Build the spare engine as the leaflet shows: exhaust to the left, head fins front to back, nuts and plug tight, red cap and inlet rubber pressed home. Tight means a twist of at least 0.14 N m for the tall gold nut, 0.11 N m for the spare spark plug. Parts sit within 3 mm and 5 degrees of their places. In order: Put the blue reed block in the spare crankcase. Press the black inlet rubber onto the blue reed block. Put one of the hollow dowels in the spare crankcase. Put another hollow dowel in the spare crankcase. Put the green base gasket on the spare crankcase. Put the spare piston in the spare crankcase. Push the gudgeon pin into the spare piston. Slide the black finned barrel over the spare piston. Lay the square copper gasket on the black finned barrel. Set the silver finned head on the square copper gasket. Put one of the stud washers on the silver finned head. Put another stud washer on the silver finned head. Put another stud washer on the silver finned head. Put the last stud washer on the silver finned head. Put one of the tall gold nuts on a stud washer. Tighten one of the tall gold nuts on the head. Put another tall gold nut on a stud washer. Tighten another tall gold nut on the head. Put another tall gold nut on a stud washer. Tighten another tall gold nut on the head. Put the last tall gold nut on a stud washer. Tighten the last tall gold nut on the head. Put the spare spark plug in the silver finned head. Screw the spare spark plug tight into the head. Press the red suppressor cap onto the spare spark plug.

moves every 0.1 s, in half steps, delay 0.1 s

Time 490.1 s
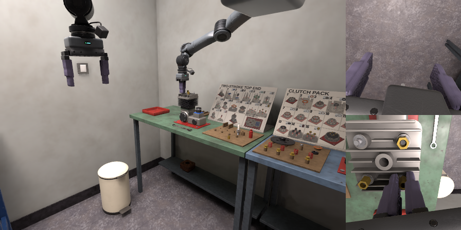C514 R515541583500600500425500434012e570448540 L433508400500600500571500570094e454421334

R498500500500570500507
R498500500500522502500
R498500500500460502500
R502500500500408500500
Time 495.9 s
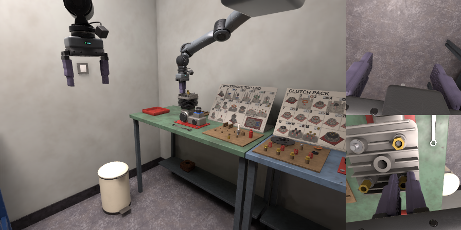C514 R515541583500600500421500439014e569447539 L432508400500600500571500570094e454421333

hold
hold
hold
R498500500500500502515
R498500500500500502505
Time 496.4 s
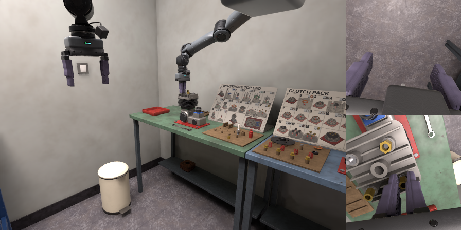C514 R515541583500600500415500447014e569448540 L433508400500600500571500570094e454421334

hold
R498500500500500500500
hold
hold
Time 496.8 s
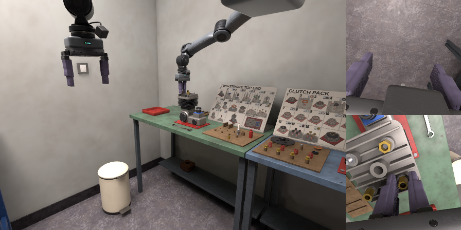C514 R515541582500600500415500447019e569447539 L433508400500600500571500570094e454421333

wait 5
R502502500
hold
hold
hold
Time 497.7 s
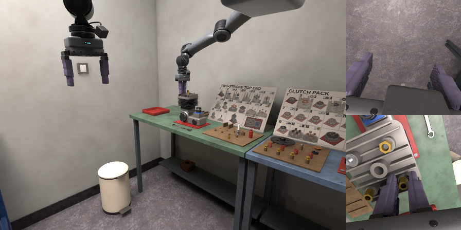C514 R515541583500600500415500447019e569448539 L433508400500600500571500570094e454421334

R500480500
R503462496500496500506
R516468478500474500500
R535484453500448500500
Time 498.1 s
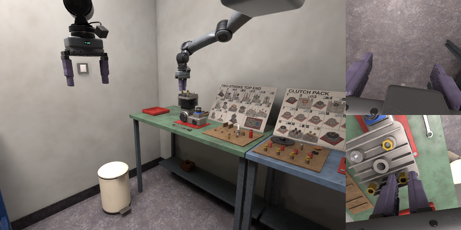C514 R516536581500600500420500440019e576449542 L432508400500600500571500570094e454421334

R545492439500434500500e586524519
R551494430500422500500e588508521
R555500420500408500500e589484528
R560516411498402498500e578462532
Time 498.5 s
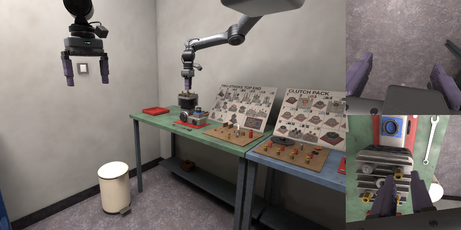C514 R527534565499600501468501405025e596451547 L432508400500600500571500570094e454421334

R565530410498402498500e565470522
R565546410498402500500e560494506
R563558409498404500500
R562562411498404500500
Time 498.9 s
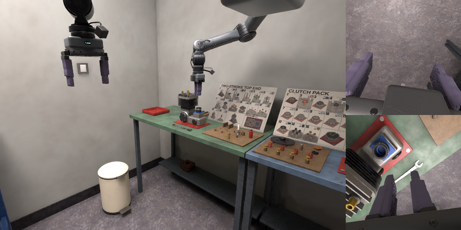C514 R541544546500600501541501409025e609448550 L433508400500600500571500570094e454421333

R560564413498404500500
R560564415500404500500
R560562415500404500500
R560562415500404500500e518514489
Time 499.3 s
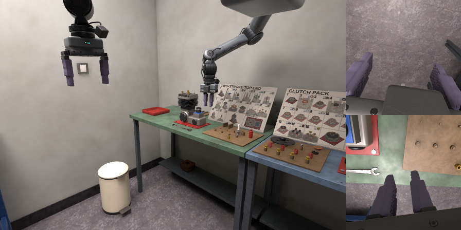C514 R555558526500600500592500461025e617452547 L433508400500600500571500570094e454421333

R560564413500402500500e512514490
R560562415500402502500e508520487
R560562415500404500500e502524486
R559560417500404500500e491526484
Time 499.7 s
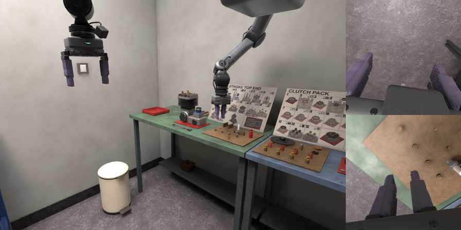C514 R569572507500600500594500535025e618457544 L433508400500600500571500570094e454421333

R554556422500410500500e484524485
R535534451500444502500
R511512484
R502502500500498500500
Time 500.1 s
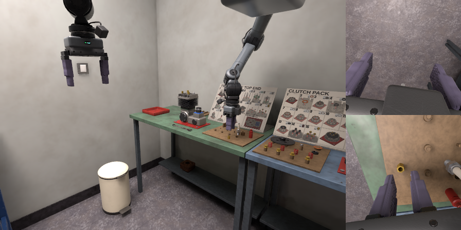C514 R576580496500600500570500571025e616460542 L433508400500600500571500570094e454421334

hold
hold
hold
R494538499
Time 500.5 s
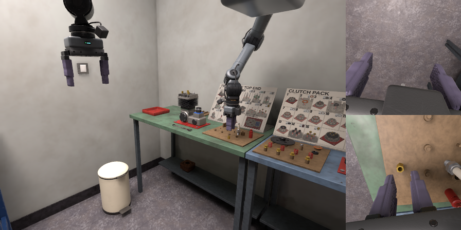C514 R576580496500600500570500571025e616461541 L433508400500600500571500570094e454421334

R488572498500498500500
R489560494
R496532499
R502514502
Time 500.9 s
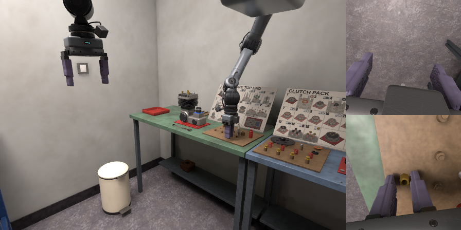C514 R575592495500600500570500572025e611467537 L432508400500600500571500570094e454421333

hold
hold
R500498500500500500475
hold
hold
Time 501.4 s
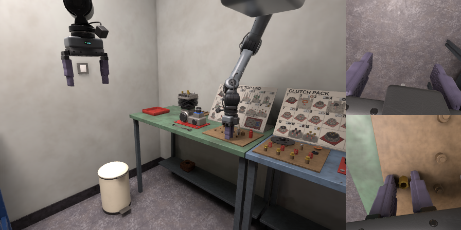C514 R575593495500600500570500572025e611467536 L433508400500600500571500570094e454421334

hold
hold
hold
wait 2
R500482500
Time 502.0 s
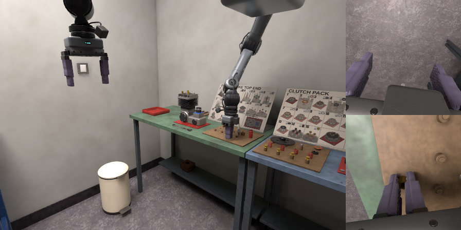C514 R575593495500600500570500572012e611467536 L433508400500600500571500570094e454421334

R497460508500496500500
R482446544500476500500
R464438579500456500500
R457434596500448500500
